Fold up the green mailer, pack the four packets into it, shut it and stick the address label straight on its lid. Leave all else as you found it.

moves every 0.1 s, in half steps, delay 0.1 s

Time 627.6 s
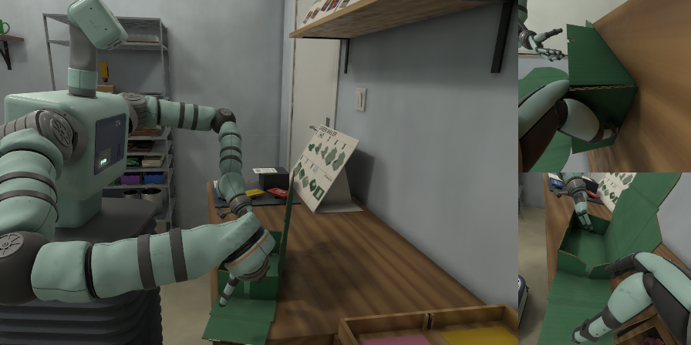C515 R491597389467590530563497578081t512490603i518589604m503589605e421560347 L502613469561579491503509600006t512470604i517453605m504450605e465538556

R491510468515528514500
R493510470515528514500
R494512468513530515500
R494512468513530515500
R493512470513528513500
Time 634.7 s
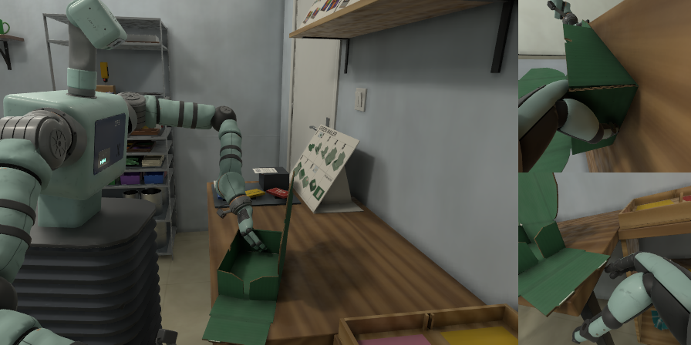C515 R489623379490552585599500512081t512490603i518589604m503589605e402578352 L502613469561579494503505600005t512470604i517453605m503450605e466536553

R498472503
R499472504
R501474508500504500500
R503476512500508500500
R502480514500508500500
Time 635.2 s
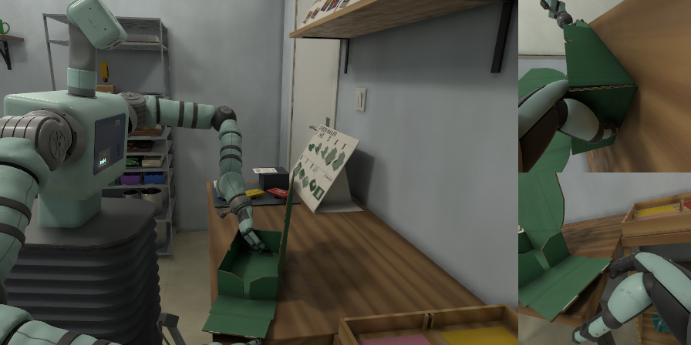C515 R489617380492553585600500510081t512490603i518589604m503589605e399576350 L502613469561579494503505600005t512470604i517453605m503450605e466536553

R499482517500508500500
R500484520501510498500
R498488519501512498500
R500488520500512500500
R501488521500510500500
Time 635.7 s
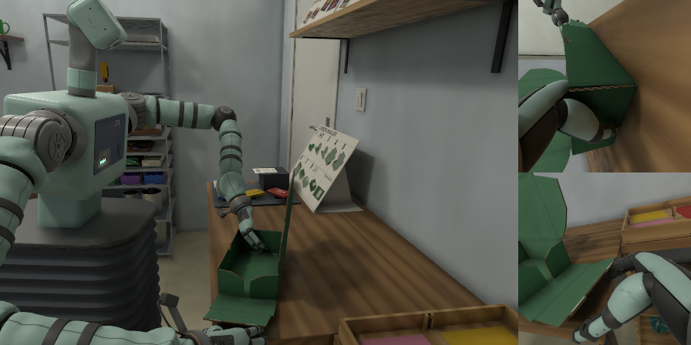C515 R489613384501552585600500500081t512490603i517589604m503589605e394574348 L502613469561579494504505600005t512470604i517453605m503451605e466536554

R504492521500508500500
R504496521500506500500 Lt501490496
R506498522500506500500
R506500522500508500500i501499500
R504498521500508500500
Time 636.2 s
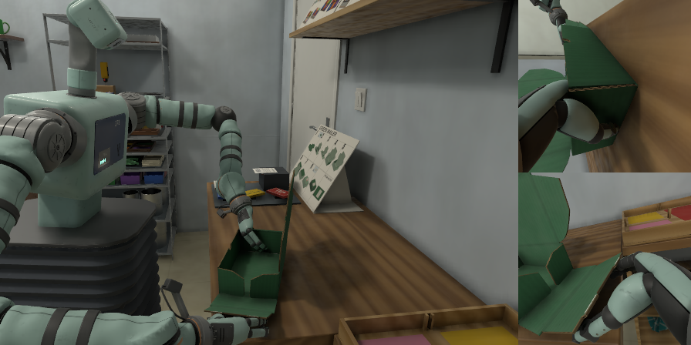C515 R491612390507552585600500492081t512490603i517589604m503589605e394574348 L502613469561579494504505600005t512470604i517453605m503451605e466536554

R503498520500506500500
R503498520498506499500
R501498518498506499500i500501500
R500496513
Rt501499500
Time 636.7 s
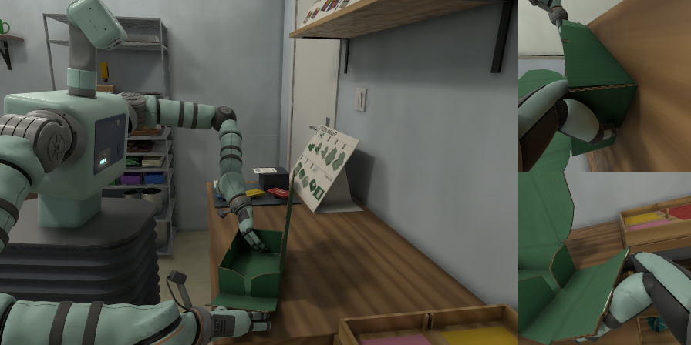C515 R492613394512552584599500486081t512490603i518589604m503589605e393574348 L502613469561579494503505600005t512470604i517453605m503451605e466536554

R500498503500500500500
hold
hold
hold
Rt500501500
hold
Rt500501500
Rt500501500
Rt500502500
Rt500502500
Rt500502500
Rt501502500
Rt501502500
hold
hold
hold
hold
hold
hold
hold
hold
hold
hold
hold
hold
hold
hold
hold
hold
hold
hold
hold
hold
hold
Lt500489496i500504499m501503499
Rt499500500
hold
hold
hold
hold
Rt501500500
hold
hold
hold
hold
hold
hold
hold
hold
hold
hold
hold
hold
hold
hold
hold
Lt502489496
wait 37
R498496509 L499504502505500496500
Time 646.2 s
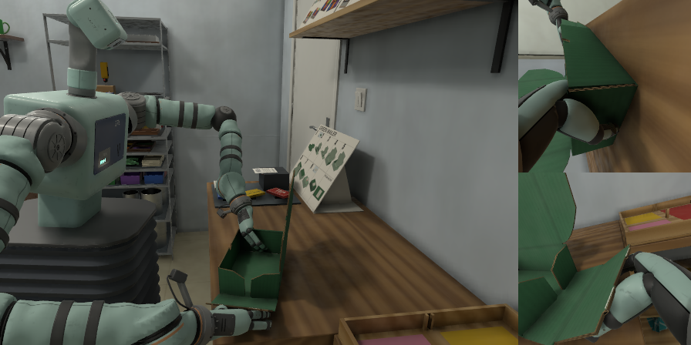C515 R492613394512552584599500486081t513494603i518589604m503589605e393574348 L502613469562579494503505600005t512470604i518452605m504451605e466536553

R499494514t501500500 L499506502511500496500
R501492516 L498506499511500496500t502490497i500506498e509484474
R502492517 L498504499511500496500
R502494517 L499504502
R501494518
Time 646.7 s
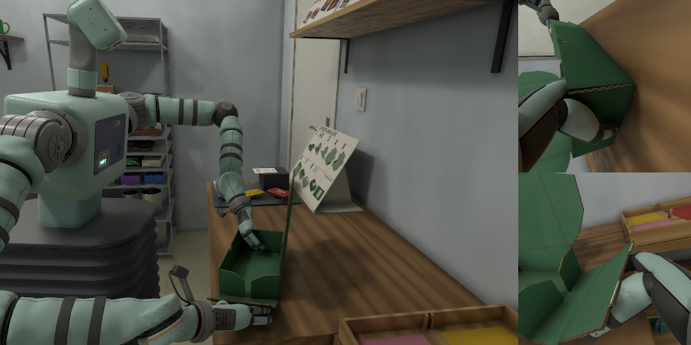C515 R492612398512552584599500486081t514494603i517590604m503589605e395573347 L502613469563578500504497600005t513470604i518453605m504451605e468531548

R501494518
R500494520
R500494520t499500500
R499494517i501499500
R499494512
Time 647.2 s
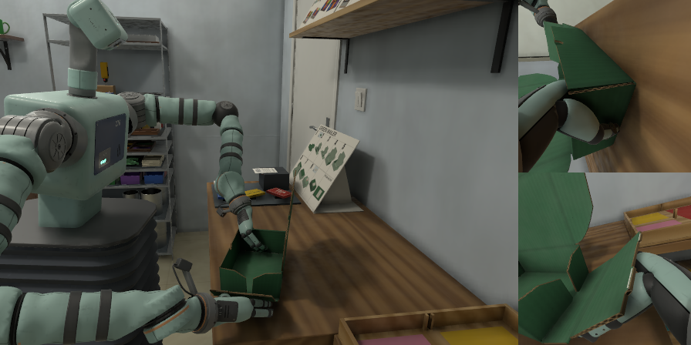C515 R493611402512552584599500486081t514494603i517590604m503589605e397572347 L502613469563578500504497600005t513470604i518453605m504451605e468532549

Rt499497501i501498501
Rt499496501
Rt500496500
hold
Rt500499500i502498500
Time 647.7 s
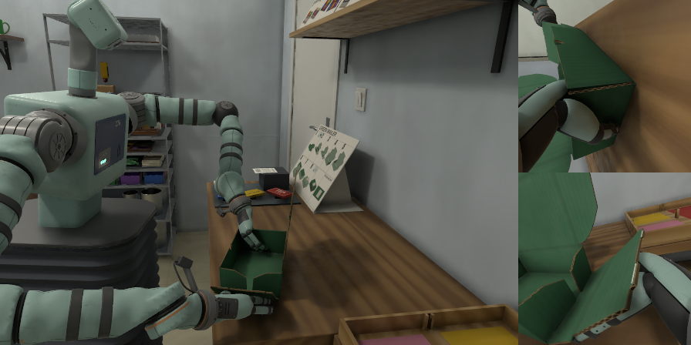C515 R493611403512552584599500486081t513490603i517589604m503589605e397571346 L502613469563578500504497600005t513470604i518453605m504451605e468532549

R501496506 L500504500504498498500
R503492510 L500504500507498498500m500502500
R503490512 L500504500508500499500
R502492511i502502499 L500504500508498499500
R500492513500498500500
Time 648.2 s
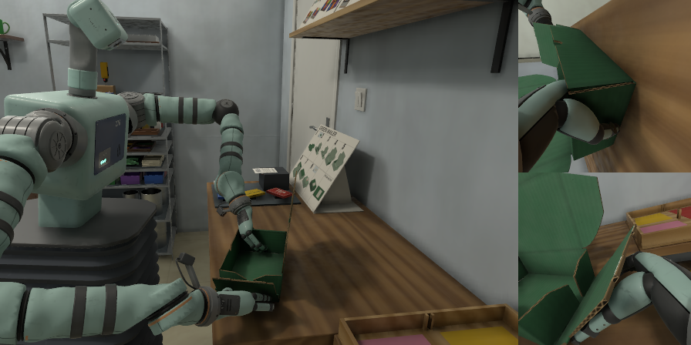C515 R494610405512552584599500486081t513489603i517586605m503589605e398570346 L502613469564577503504493600005t513470604i518452605m503451605e469529546

R502490514i502503499 L499504502
R502490514i502504499
R502490511
R503490512i502503499
R503492512498498499500
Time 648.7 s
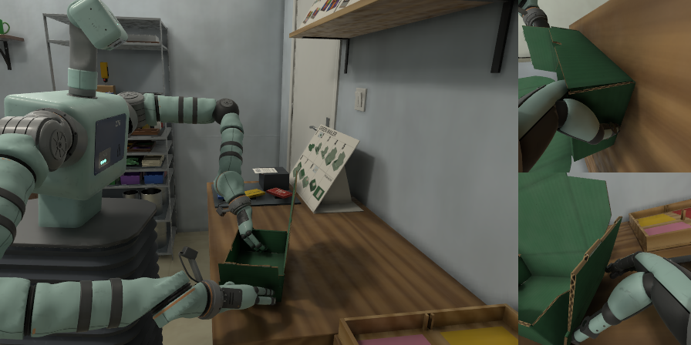C515 R494608407512552584599500486081t513490603i518590604m503589605e401568345 L502613469564577504504492600005t513470604i518452605m503451605e469529546

R502492511
R500494513
R500496513
R500494513i501499500
R502494514
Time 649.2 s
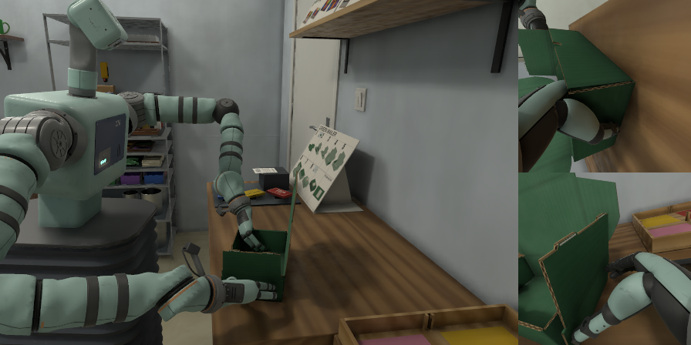C515 R495607410511553584599500487081t512489603i518590604m503589605e403567345 L502613469564577504503492600005t513470604i518452605m503452605e469529546

R501496516
hold
R499496504t501500500
hold
hold
R499492502499494492500t500506502i500495501m500495500
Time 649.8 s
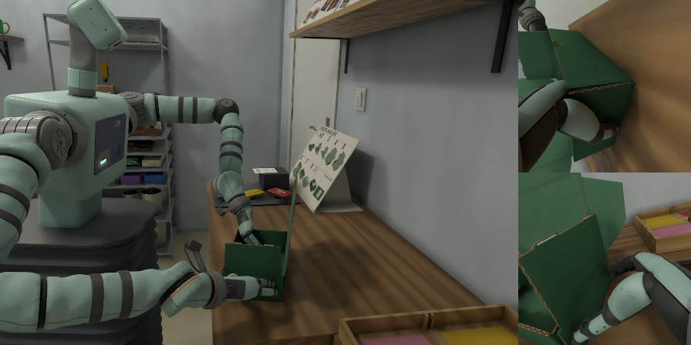C515 R495607412511553584599500487081t513489603i518588605m503589605e404567345 L502613469564577504503492600005t513470604i518453605m503452605e469529546

R500488500495490484500t500510502m500490500
R500488500493490482500t500509501i500496500m500495500
R498488499493490482500i500500499m500495500
R498488499493490482500t500502500i500501499m500497500
R500490500493490482500t500501500i501503499
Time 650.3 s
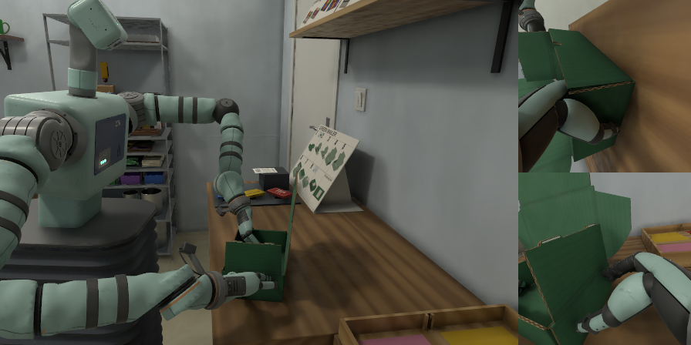C515 R496605411512556582599483497069t513499605i517580607m503581605e400573348 L502613469564577504503492600005t513470604i518452605m503452605e469529546

R501488498493490482500t500512501i501498500m500496500
R501488498493490482500t501525499i500490501m500493500
R500490500493490482500t501532496i500484501m500490499
R499490502493490482500t501521497i500489499
R499490502493490482500t499480500i501513496m500506500 Lt500490496
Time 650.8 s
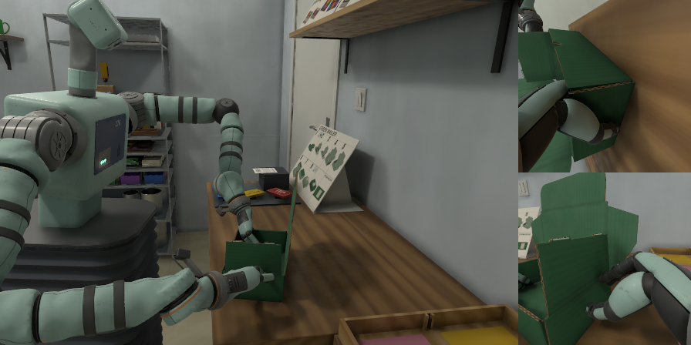C515 R496602410514559580594467507027t514528603i516564609m503570605e398580352 L502613469564577504503492600005t513470604i518453605m503452605e469529545

R498490503493490482500i502518496
R498492503493490482500i502520494
R498492503493490482500i502513495
R498492503493490482500
R498492503493490482500
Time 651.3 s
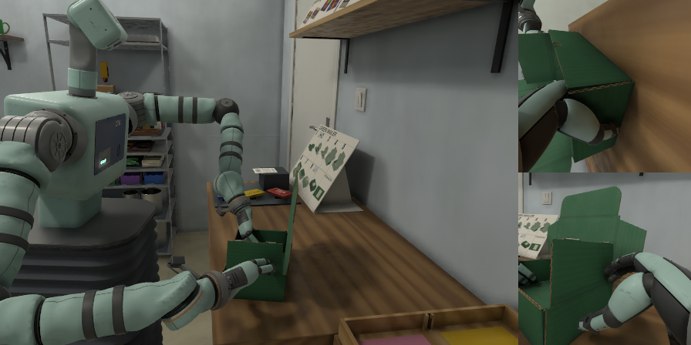C515 R496601410517561577586453519070t512500605i518585602m503579605e398585357 L502613469564577504503492600005t513470604i518453605m503452605e469529545

R499490502493490482500i501501500
R497490500493492482500i501498502
R496492502493492482500i501496503
R496492502493490482500i500495503
R498492503493490482500i500495502
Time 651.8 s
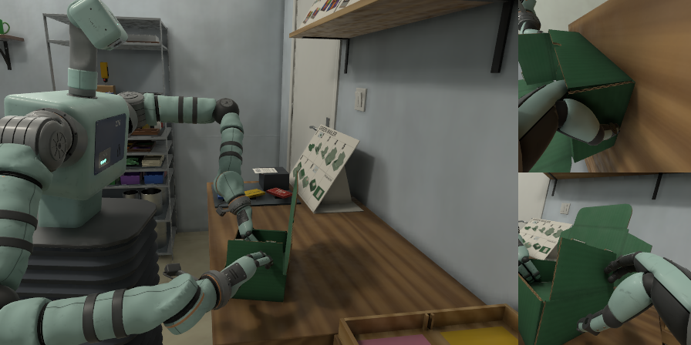C515 R495599410521562575575440529069t512500605i518584604m503579605e398588360 L502613469564577504503492600005t513470604i518453605m503452605e469529545

R499494504493490482500i500495502
R499494504493490482500i500496501
R498492503493490482500i500496501 L499504502501500498500
R498494503491490483500
R499494504492490484500
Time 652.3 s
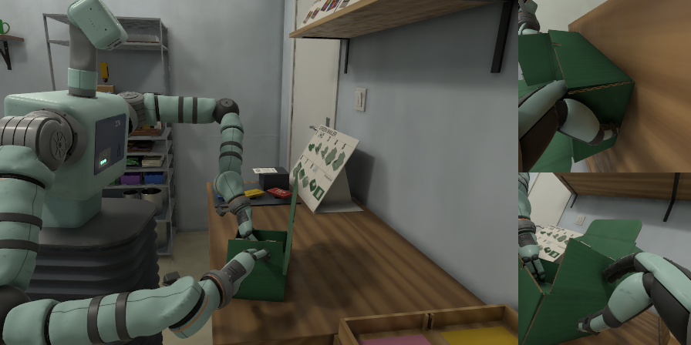C515 R496598410525563573561431539067t512500605i517578606m503579605e400590363 L502613469564577504503491600005t513470604i518453605m503452605e469529545

R498494506493490482500i501499500
R498494506493492482500i501500500
R499494504493492482500
R499494504493490482500i501501500
R500496507493490482500i501502500
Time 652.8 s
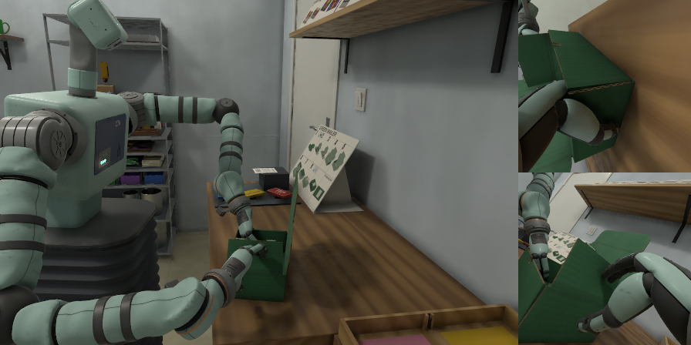C515 R496597410529563572544425548066t512500605i518577606m503579605e402592366 L502613469564577504503491600005t513470604i518453605m503452605e469529545

R501496508493490482500
R501496508493490482500i501502500
R500500507491490483500i501502500
R500500507491490483500
R501498508493492482500i501501499
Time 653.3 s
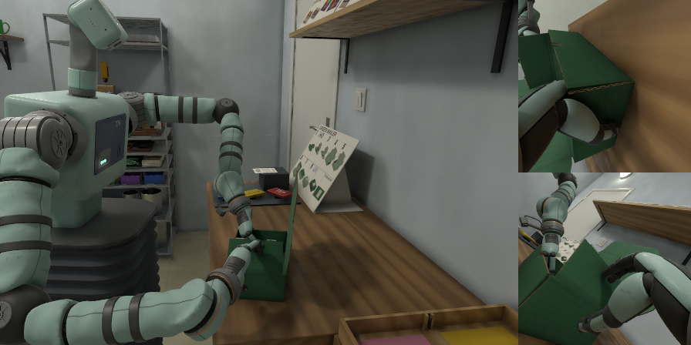C515 R496597412534562570525422557067t512500605i518579606m503579605e405593368 L502613469564577504503491600005t513470604i518453605m503452605e469529545

R502498507493492482500
R502498507492490484500
R501498508492490484500i501501500
R500498510493490482500
R499500514 Lt499490497
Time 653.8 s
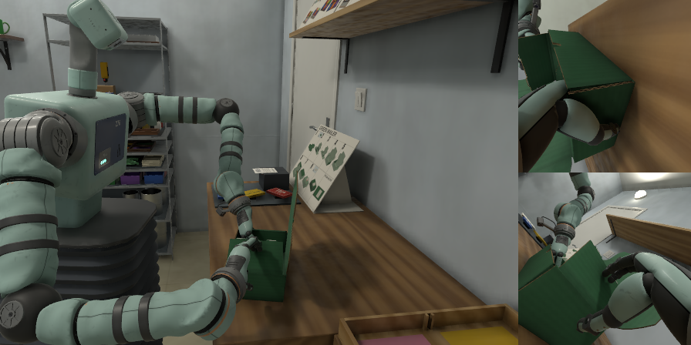C515 R497597413538561570508423563067t512500605i518580605m503579605e408593370 L502613469564577504503491600005t513470604i518453605m503452605e469529545

R499502522
R497504523
R498506519
R499504512498500499500
Ri500500501
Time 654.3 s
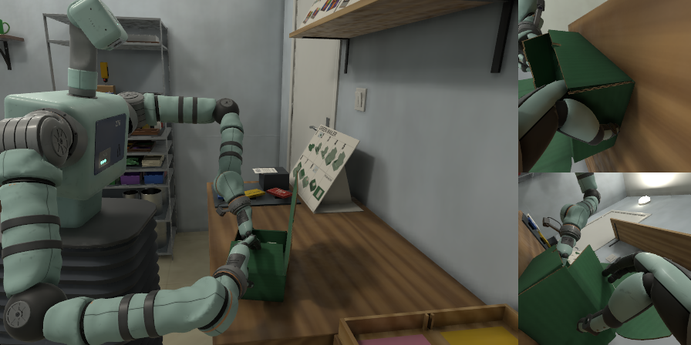C515 R497598418538561570507423563067t512500605i518580605m503579605e408595372 L502613469564577504503492600005t513470604i518453605m503452605e469529545

hold
hold
R499500504493500502500t500503500i500498500m500497500
R500502507486500502500i500497500m500496500
R500502507484500501500
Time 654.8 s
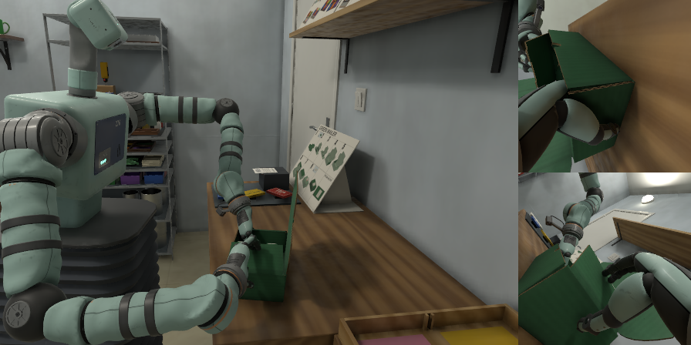C515 R497599418538564567507426567065t513502605i518580606m503577605e409594371 L502613469564577504503492600005t513470604i518453605m503452605e469529545

R498502506484500501500i500496500
R500500507486500502500t500505500i500497500m500499500
R500502507486500502500t501511500i500493501m500497500
R501502506484500501500t501516500i500490501m500495500
R499500504486500502500t500497500i500497500m500501500
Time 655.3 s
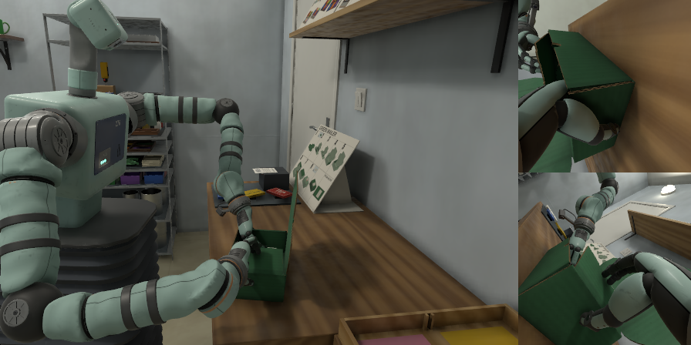C515 R497600419537573557508436577054t513508605i518576606m503573605e409592368 L502613469564577504503492600005t513470604i518453605m503452605e469529545

R498500506492500501500t500494500
Rt500492499
hold
Rt500499500
R499498502497500500500t500504500i501498499m500497500
